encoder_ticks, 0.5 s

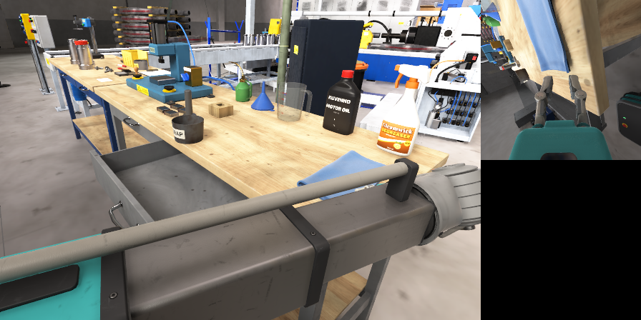R joints 106 143 138 53 -84 4, -18 -794 952, 74 -32 -60, -55 23 -80, 24. Torso joints 568. Camera -212 -296 1277, 68 -58 -45, -64 -77 2
3255,143,138,2652,1091,2093,24,568

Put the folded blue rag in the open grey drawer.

3255,143,139,2650,1091,2093,24,623
